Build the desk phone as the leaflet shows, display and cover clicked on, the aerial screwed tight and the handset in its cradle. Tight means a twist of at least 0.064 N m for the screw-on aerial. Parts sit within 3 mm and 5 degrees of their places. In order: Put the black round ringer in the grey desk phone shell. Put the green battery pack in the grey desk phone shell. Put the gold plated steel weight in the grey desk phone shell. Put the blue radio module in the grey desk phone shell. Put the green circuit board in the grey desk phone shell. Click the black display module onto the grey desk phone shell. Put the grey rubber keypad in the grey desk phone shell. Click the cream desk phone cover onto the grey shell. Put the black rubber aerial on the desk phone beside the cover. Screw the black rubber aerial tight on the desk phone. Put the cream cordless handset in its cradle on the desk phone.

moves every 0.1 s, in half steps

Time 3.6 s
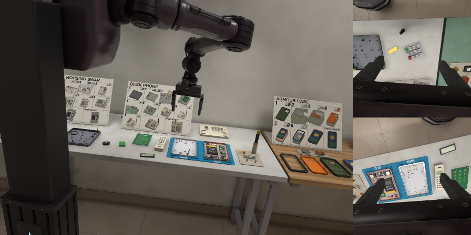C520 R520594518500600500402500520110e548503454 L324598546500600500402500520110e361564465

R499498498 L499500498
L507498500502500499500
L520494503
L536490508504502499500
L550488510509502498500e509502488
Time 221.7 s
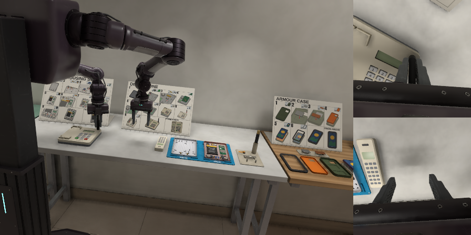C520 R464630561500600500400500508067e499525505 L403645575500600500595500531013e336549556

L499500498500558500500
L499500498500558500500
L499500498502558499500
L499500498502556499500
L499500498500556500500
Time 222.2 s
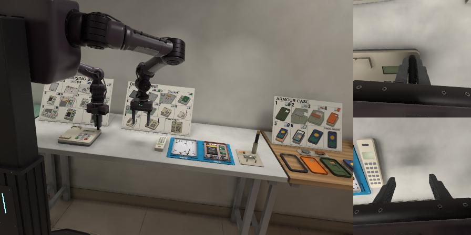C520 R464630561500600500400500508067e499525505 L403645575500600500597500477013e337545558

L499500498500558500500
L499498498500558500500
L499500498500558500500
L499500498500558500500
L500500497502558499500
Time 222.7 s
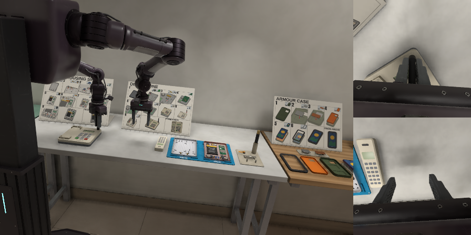C520 R464630561500600500400500508067e499525505 L402645575500600500570500429013e339541559

L500500497502558499500
L500500497500558500500
L500500497500558500500
L500500497500558500500
L498500497500558500500
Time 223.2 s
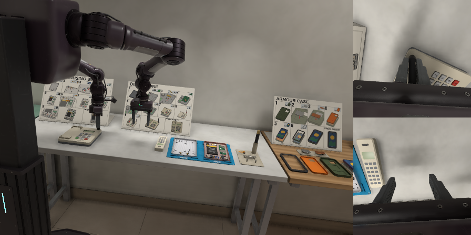C520 R464630561500600500400500508067e499525505 L403645575500600500522501402013e341536560

L498500497500556500500
L498500497500556500500
L498500497500558500500
L498500497500558500500
L498500497500558500500
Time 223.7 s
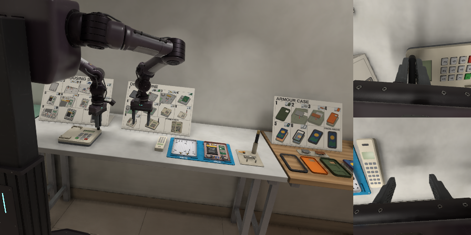C520 R464630561500600500400500508067e499525505 L403645576500600500468501405013e344532561

L498500497500558500500
L498500497500558500500
L498500497500556500500
L498500497500556500500
L498500497500558500500
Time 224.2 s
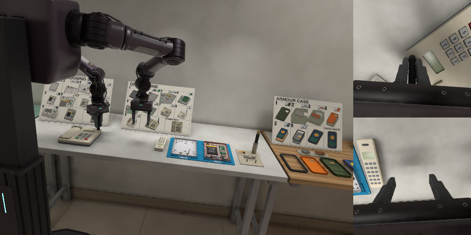C520 R464630561500600500400500508067e499525505 L403645576500600500423501437013e347527561

L498500497500558500500
L498500497501558502500
L498500497501558502500
L496500495500544500500
L495500496498520501500
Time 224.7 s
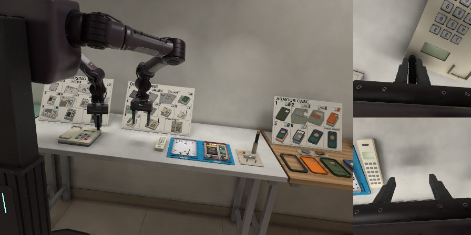C520 R464630561500600500400500508067e499525505 L403645575500600500402500479013e351522561

L496500498
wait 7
L497500500500500500514
L497500500500500500510
hold
hold
hold
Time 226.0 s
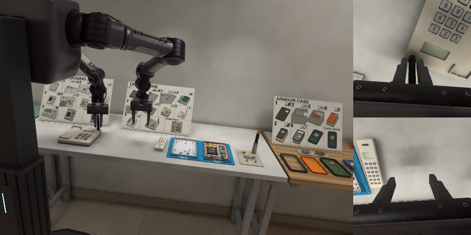C520 R464630561500600500400500508067e499525505 L403645575500600500402500480026e351522560

hold
L497498500500494500500
L496496498502482499500
L496494498502460499500
L497496500500426500500
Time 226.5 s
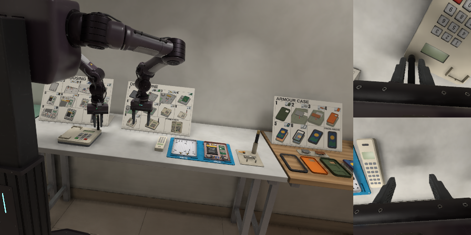C520 R464630561500600500400500508067e499525505 L402645575500600500406500465023e350523561

L499498498500402500500
L497500500500396500500
L499498498502396499500
L496498498502394499500
L498500497500394500500
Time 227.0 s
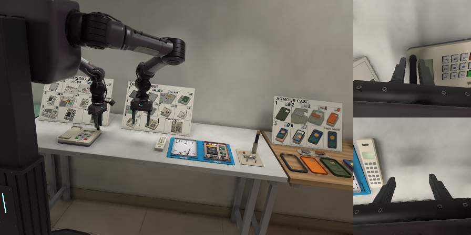C520 R464630561500600500400500508067e499525505 L403645575500600501476500403023e344532561

L499500498500394500500
L497498500502394499500
L496498498502396499500
L498498497500396500500
L498498497500394500500
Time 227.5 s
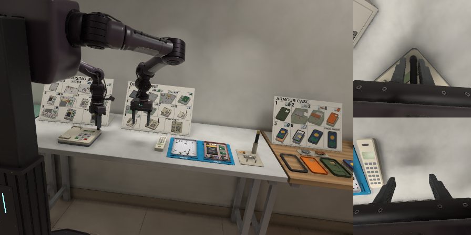C520 R464630561500600500400500508067e499525505 L403645575500600500569501428023e339540559

L498498497502394499500
L499498498502394499500
L499498498500394500500
L499500498500394500500
L498500497500394500500
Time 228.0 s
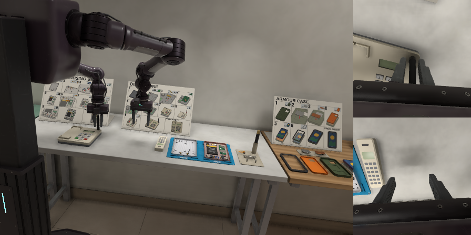C520 R464630561500600500400500508067e499525505 L403645575499600500598500521023e337548556

L496498498502394499500
L496498498502394499500
L496500498500396500500
L497500500500396500500
L500498497502394499500
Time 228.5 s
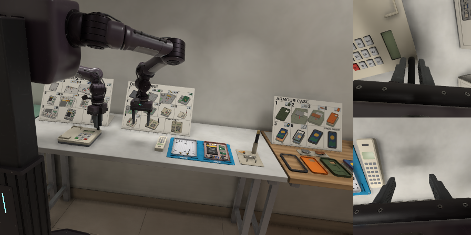C520 R464630561500600500400500508067e499525505 L403645576499600500535500594023e335555552

L499498496500394500500
L496498498500394500500
L497498500502394499500
L499498498502394499500
L498498497500394500500e506514485
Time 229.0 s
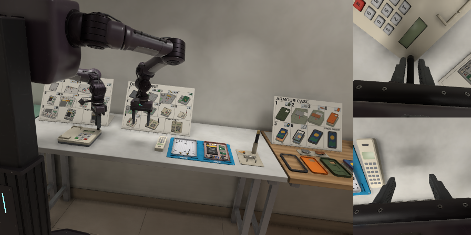C520 R464630561500600500400500508067e499525505 L403645576500600500439499579023e335562546

L498500497499394498500
L499498498502416499500
L498498497500458500500
L498498497500488500500
hold
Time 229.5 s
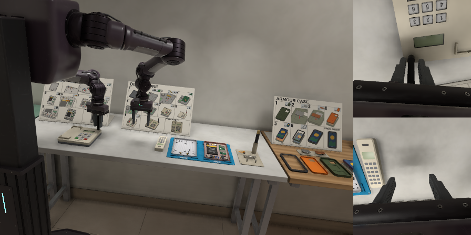C520 R464630561500600500400500508067e499525505 L402645575500600500405500531023e335565543

L497498500500502500495
hold
hold
hold
L498498497502500499495
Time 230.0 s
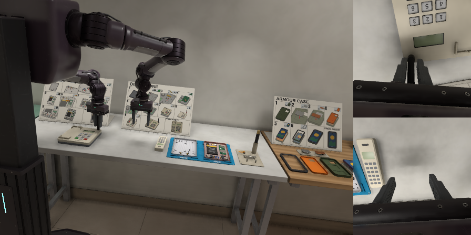C520 R464630561500600500400500508067e499525505 L402645575499600500405500531018e335565543

hold
L498500497500500500496
hold
L496500498500500500496
L496500498500500500505
hold
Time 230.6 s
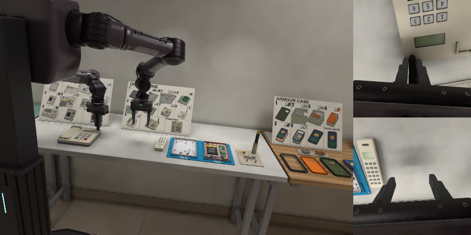C520 R464630561500600500400500508067e499525505 L403645575500600500405500531013e335565543

hold
L499500498500510500500
L499500498500532500500
L496500498500548500500
L496500498500552500500
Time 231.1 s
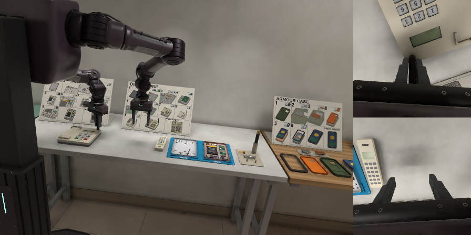C520 R464630561500600500400500508067e499525505 L403645575500600500416500555013e335564545

L496500498500554500500
L497500500500554500500
L497500500500554500500
L497500500500554500500
L497500500500554500500
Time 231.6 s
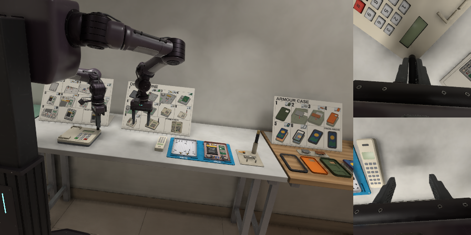C520 R464630561500600500400500508067e499525505 L403645575500600500454500589013e335561547

L497500500501552502500
L497500500501552502500
L496500498500554500500
L497500500500554500500
L497500500500554500500
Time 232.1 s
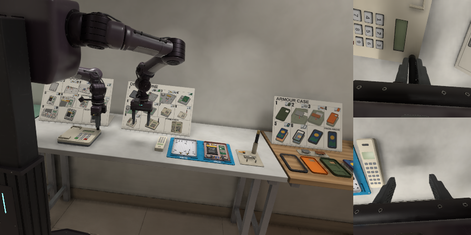C520 R464630561500600500400500508067e499525505 L403645575500600500504500600013e335558550

L497500500500552500500
L497500500500552500500
L497500500500554500500
L497500500500554500500
L497500500500554500500
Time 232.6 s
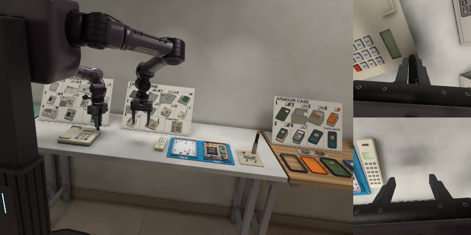C520 R464630561500600500400500508067e499525505 L403645575500600500553500585013e335555552

L497500500500554500500
L497500500500552500500
L497500500500552500500
L498500497500554500500
L499500498502554499500
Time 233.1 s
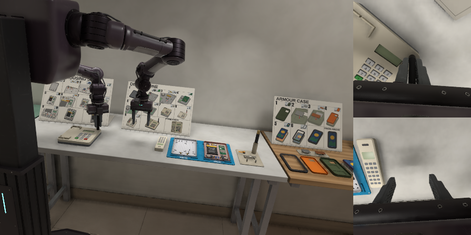C520 R464630561500600500400500508067e499525505 L403645575500600500588500548013e336551554

L499500498500554500500
L499500498500554500500
L499498498502552499500
L499500498502552499500
L499500498500554500500
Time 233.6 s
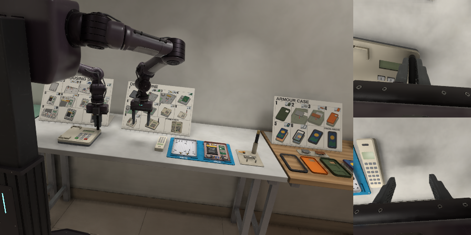C520 R464630561500600500400500508067e499525505 L402645575500600500600500499013e336548556

L499500498500554500500
L499500498502554499500
L499500498502554499500
L499500498500554500500
L500500497500552500500
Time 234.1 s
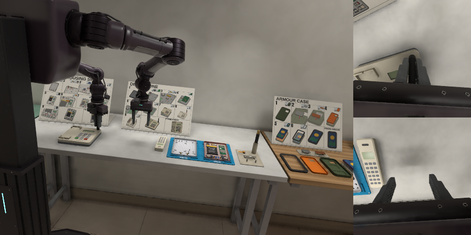C520 R464630561500600500400500508067e499525505 L402645575500600500586500450013e337544558

L500500497500552500500
L500500497500554500500
L499500498500554500500
L499500498500554500500
L499500498500554500500
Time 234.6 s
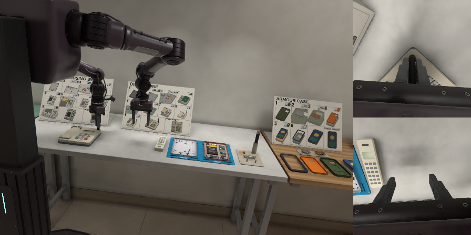C520 R464630561500600500400500508067e499525505 L402645575500600500550500414013e339540559

L499500498500552500500
L500500497500552500500
L499500496500554500500
L498500497500554500500
L498500497500554500500
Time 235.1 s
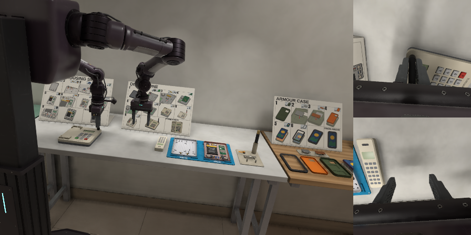C520 R464630561500600500400500508067e499525505 L402645575500600500502500400013e342536560

L498500497500554500500
L498500497500554500500
L498500497500552500500
L498500497500552500500
L498500497500554500500
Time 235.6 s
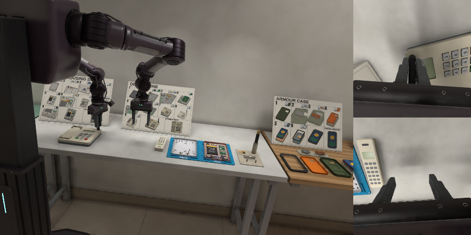C520 R464630561500600500400500508067e499525505 L403645576500600501452501412013e344531561

L498500497500554500500
L498500497500552500500
L498500497500552500500
L496500498500554500500
L496500498498554501500
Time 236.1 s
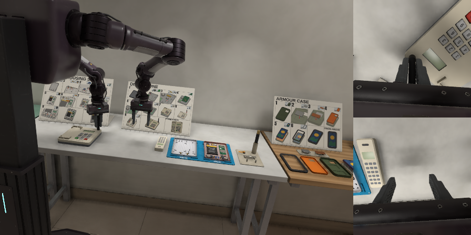C520 R464630561500600500400500508067e499525505 L403645576500600500415500447013e347527561

L496500498498554501500
L496500498500554500500
L495500496500542500500
L495500496501520502500
hold
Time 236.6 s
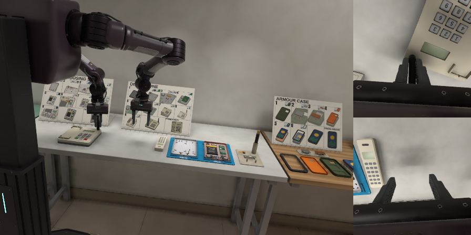C520 R464630561500600500400500508067e499525505 L403645575500600500402500480013e350523561

L496500498500500500500
hold
hold
L496500498500498500514
L496500498500498500511
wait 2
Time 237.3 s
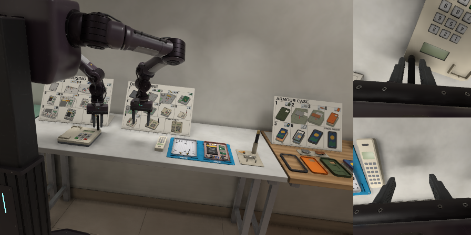C520 R464630561500600500400500508067e499525505 L402645575500600500402500480024e350523561

L500498500500494500500
L499496498500484500500
L499496498500460500500
L499498498500426500500
L496498498502402499500
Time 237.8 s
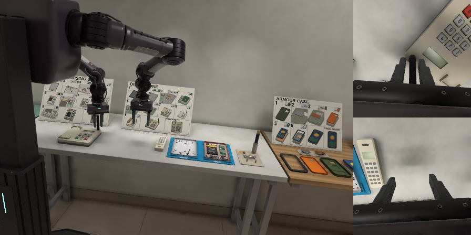C520 R464630561500600500400500508067e499525505 L403645575500600500419500441024e348526561

L496498498502396499500
L497498500500394500500
L499498498500394500500
L498500497502396499500
L497500500502394499500
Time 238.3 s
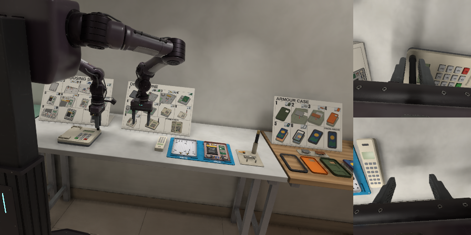C520 R464630561500600500400500508067e499525505 L402645575500600501506501400024e342535561

L499498498500394500500
L499498498500394500500
L499500498502394499500
L498500497502396499500
L496500498500396500500
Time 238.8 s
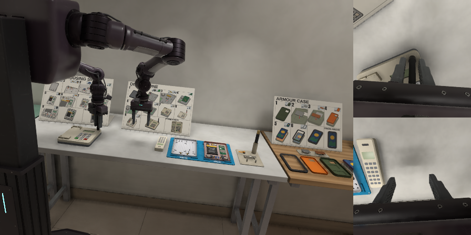C520 R464630561500600500400500508067e499525505 L403645575500600501588500452024e338543558

L496498498500394500500
L498498497502394499500
L499500498502394499500
L499500498500394500500
L499498498500394500500
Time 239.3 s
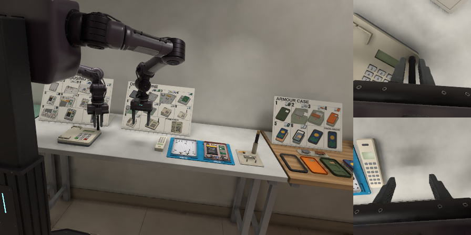C520 R464630561500600500400500508067e499525505 L403645575499600500587500549024e336551554

L499498498500394500500
L496498498500396500500
L496498498502396499500
L496498498502394499500
L498498497500394500500
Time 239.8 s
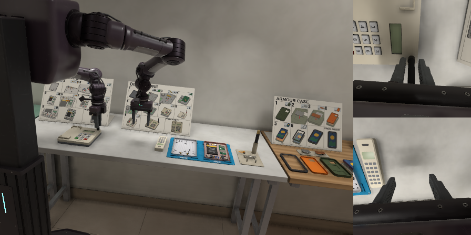C520 R464630561500600500400500508067e499525505 L402645575500600500505500600024e334558550

L499500498500394500500
L499500498500394500500
L498498497500394500500
L498498497502396499500
L499498498502394499500
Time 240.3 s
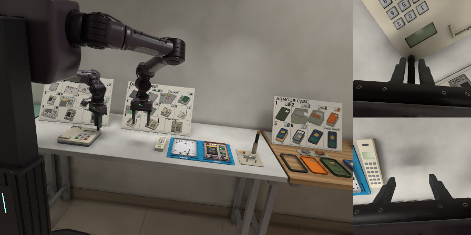C520 R464630561500600500400500508067e499525505 L402645575500600500418499557024e335564544

L499498498502414499500
L498498497500458500500
L498498497500490500500
hold
L497498500500500500495
hold
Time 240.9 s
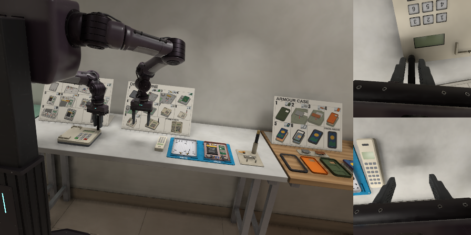C520 R464630561500600500400500508067e499525505 L402645575499600500405499531024e335567542

L499498498
hold
L499498498502500499495
Le500492507
L496498498500500500495
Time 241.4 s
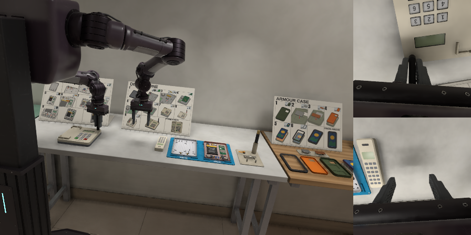C520 R464630561500600500400500508067e499525505 L403645575500600501405500531014e335566542

hold
hold
hold
L498498497500510500500
L498500497500528500500
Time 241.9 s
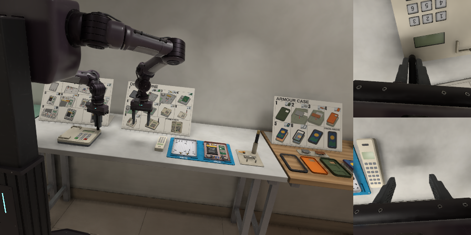C520 R464630561500600500400500508067e499525505 L402645575500600500407499537013e335566542

L498500497500540500500
L498502497500544500500
L496502498500546500500
L496502498500546500500
L496500498498546501500
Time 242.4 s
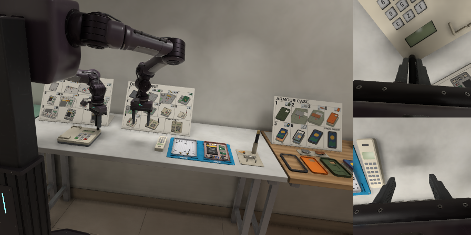C520 R464630561500600500400500508067e499525505 L403645575500600500431500572013e335563545

L496500498500546500500
L496500498500546500500
L496502498500546500500
L496500498500544500500
L496500498500544500500
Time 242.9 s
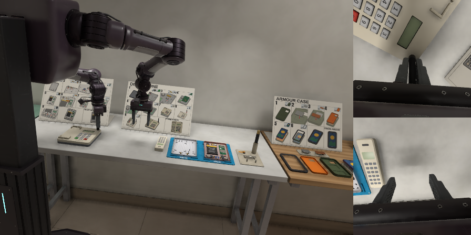C520 R464630561500600500400500508067e499525505 L403645575500600500467500595013e334561547

L497500500500546500500
L497500500501546502500
L497500500501544502500
L497500500500544500500
L497500500500544500500
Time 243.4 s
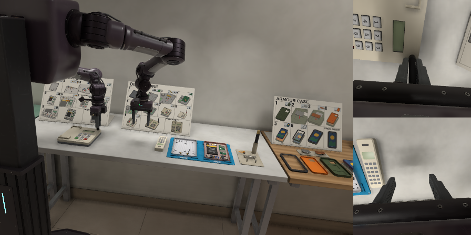C520 R464630561500600500400500508067e499525505 L403645575500600500510500599013e335558550

L497500500500546500500
L497500500500546500500
L497500500500544500500
L497500500500544500500
L497500500500546500500
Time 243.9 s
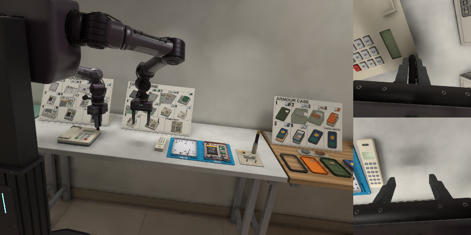C520 R464630561500600500400500508067e499525505 L403645575500600500552500586013e335555552

L497500500500546500500
L497500500500544500500
L497500500500544500500
L497500500503546500500
L497500500503546500500
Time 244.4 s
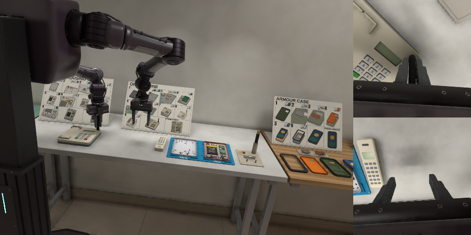C520 R464630561500600500400500508067e499525505 L403645575500600501583500556013e335553553

L497500500500544500500
L497500500500544500500
L497500500500546500500
L497500500500540500500
L499498498500482500500
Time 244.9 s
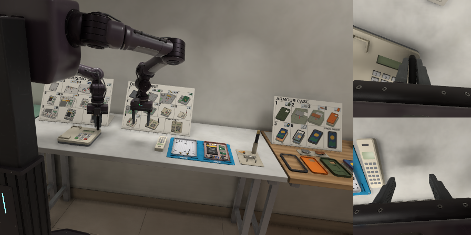C520 R464630561500600500400500508067e499525505 L402645575500600500597500524014e336550555

hold
hold
hold
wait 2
L498498497500504500500
hold
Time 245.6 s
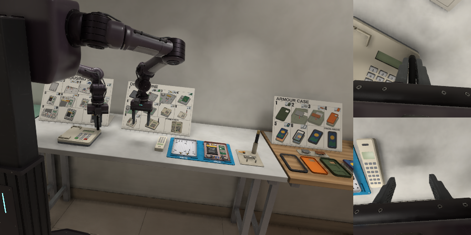C520 R464630561500600500400500508067e499525505 L403645575499600500594500534013e336551555

L498498497500504500500
L499498498500506500500
L497498500500506500500
L497498500502506499500
hold
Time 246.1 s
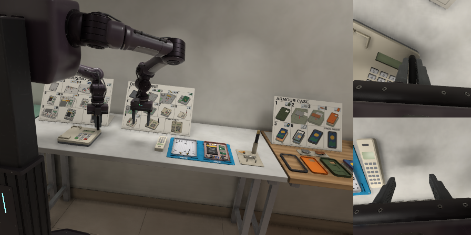C520 R464630561500600500400500508067e499525505 L403645575500600501595500530013e336551555

L497498500500504500500
L497498500500506500500
L497498500500506500500
L499498498500504500500
hold
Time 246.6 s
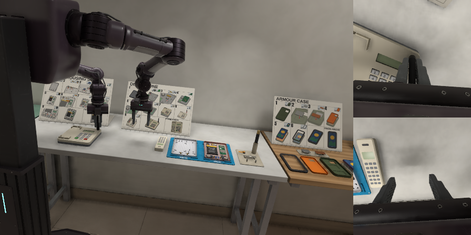C520 R464630561500600500400500508067e499525505 L403645575499600500596500527013e336550555

hold
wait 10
L496498498500504500500
L496498498500508500500
L496498498500508500500
L496498498500506500500
